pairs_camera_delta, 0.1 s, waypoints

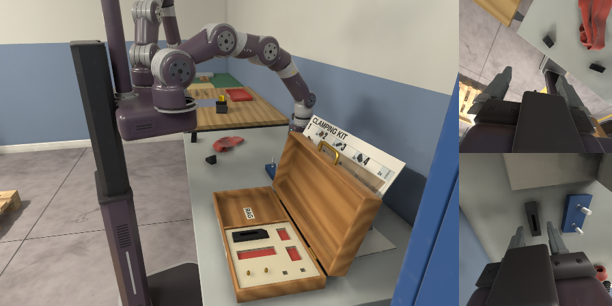R 285 1 1196, 0 92 40, -94 14 -30, 47. L -253 -300 1474, 2 91 41, 59 32 -74, 94. Base. Camera 572, -1 -91 -40

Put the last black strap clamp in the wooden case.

R: position x=+3 y=+54 z=+31 rotation rx=+0.3 ry=+0.6 rz=-0.1 | L: position x=+0 y=+0 z=+0 | base forward=+0 left=+0 turn_left=+0.0
